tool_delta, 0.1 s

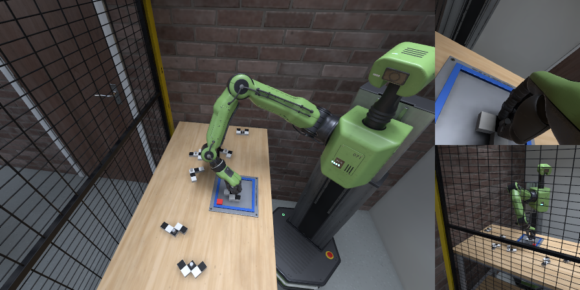R 67 761 529, 1 100 -8, 89 -5 -45, 6, tips 15 37 125, 24 57 125, 6 58 126, -10 40 63. Base. Camera 803, 0 67 74, 100 0 0

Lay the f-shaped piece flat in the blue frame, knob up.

R501500505501500500494t500504499i500499499m500497499r500500500 B500500500
